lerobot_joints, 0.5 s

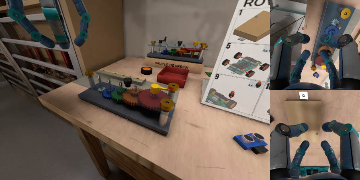R joints 43 114 -56 99 110 -75 -45, 330 -605 139, 0 0 -100, 72 70 0, 37, tips 0 -25 123, 26 0 123, 0 25 123, -25 0 123. L joints 86 80 -63 144 -72 88 138, 280 247 179, 0 0 -100, 57 82 0, 31, tips 0 22 123, 22 0 123, 0 -22 123, -22 0 123. Torso joints 407. Base. Head 26 33. Camera 157 39 199, 75 37 -55, 44 -90 0
{"right_j1.pos": 43.3, "right_j2.pos": 113.8, "right_j3.pos": -55.9, "right_j4.pos": 98.9, "right_j5.pos": 110.4, "right_j6.pos": -74.6, "right_j7.pos": -44.5, "right_grip.pos": 30, "right_thumb_x.pos": 0.0, "right_thumb_y.pos": -25.2, "right_thumb_z.pos": 123.0, "right_index_x.pos": 26.1, "right_index_y.pos": 0.0, "right_index_z.pos": 122.8, "right_middle_x.pos": 0.0, "right_middle_y.pos": 25.5, "right_middle_z.pos": 123.2, "right_ring_x.pos": -24.9, "right_ring_y.pos": 0.0, "right_ring_z.pos": 122.8, "left_j1.pos": 85.7, "left_j2.pos": 79.7, "left_j3.pos": -62.8, "left_j4.pos": 143.6, "left_j5.pos": -71.9, "left_j6.pos": 87.9, "left_j7.pos": 138.4, "left_grip.pos": 25, "left_thumb_x.pos": 0.0, "left_thumb_y.pos": 22.2, "left_thumb_z.pos": 122.9, "left_index_x.pos": 21.7, "left_index_y.pos": 0.0, "left_index_z.pos": 122.7, "left_middle_x.pos": 0.0, "left_middle_y.pos": -22.3, "left_middle_z.pos": 122.8, "left_ring_x.pos": -22.0, "left_ring_y.pos": 0.0, "left_ring_z.pos": 123.2, "t1.pos": 407.2, "forward.pos": 0.0, "left.pos": 0.0, "turn_left.pos": 0.0, "pan.pos": 26.0, "tilt.pos": 33.1}

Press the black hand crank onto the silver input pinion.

{"right_j1.pos": 40.9, "right_j2.pos": 121.3, "right_j3.pos": -60.4, "right_j4.pos": 102.2, "right_j5.pos": 115.2, "right_j6.pos": -68.9, "right_j7.pos": -47.5, "right_grip.pos": 29, "right_thumb_x.pos": 0.0, "right_thumb_y.pos": -25.0, "right_thumb_z.pos": 122.6, "right_index_x.pos": 26.5, "right_index_y.pos": 0.0, "right_index_z.pos": 122.6, "right_middle_x.pos": 0.0, "right_middle_y.pos": 25.9, "right_middle_z.pos": 122.7, "right_ring_x.pos": -24.8, "right_ring_y.pos": 0.0, "right_ring_z.pos": 122.4, "left_j1.pos": 85.7, "left_j2.pos": 79.0, "left_j3.pos": -62.8, "left_j4.pos": 142.7, "left_j5.pos": -72.0, "left_j6.pos": 88.2, "left_j7.pos": 137.1, "left_grip.pos": 25, "left_thumb_x.pos": 0.0, "left_thumb_y.pos": 22.3, "left_thumb_z.pos": 122.9, "left_index_x.pos": 21.8, "left_index_y.pos": 0.0, "left_index_z.pos": 122.4, "left_middle_x.pos": 0.0, "left_middle_y.pos": -23.4, "left_middle_z.pos": 122.7, "left_ring_x.pos": -22.2, "left_ring_y.pos": 0.0, "left_ring_z.pos": 123.3, "t1.pos": 407.2, "forward.pos": -0.5, "left.pos": -2.3, "turn_left.pos": 2.4, "pan.pos": 26.0, "tilt.pos": 33.1}
